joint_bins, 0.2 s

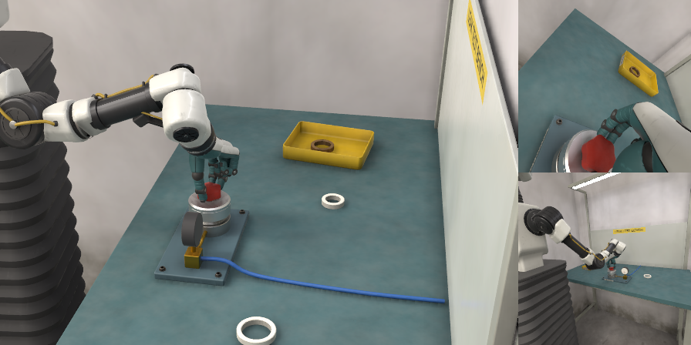R joints 34 18 77 51 -97 -64, 536 -269 952, 0 0 -100, 37 93 -1, 41, tips 13 20 124, 24 76 125, 6 75 125, -10 40 60, -21 40 54. Torso joints 452. Base. Camera 698 -1535 1679, -5 88 -48, 100 5 0

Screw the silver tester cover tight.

102 123 166 91 159 206 69 128 127 128 128 128 128 128 128 128 128 128 127 128 128 127 128 128 128 128
